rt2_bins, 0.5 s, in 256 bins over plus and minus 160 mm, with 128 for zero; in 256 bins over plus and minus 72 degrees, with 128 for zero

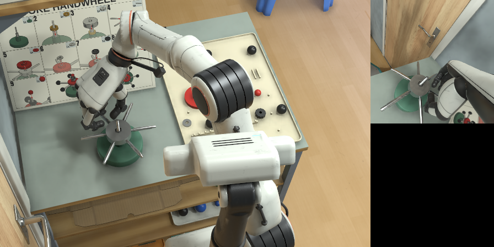R 540 245 981, -3 -2 -100, -39 92 0, 8, tips 24 45 155, 25 88 156, 9 62 105, -14 57 94, -30 56 84. Base. Camera -352 344 2333, 51 -19 -84, -30 -95 3

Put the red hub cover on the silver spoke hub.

0 132 130 137 128 128 128 240 128 128 128 128 128 128 128 128 128 128 128 128 128 128 128 128 128 128
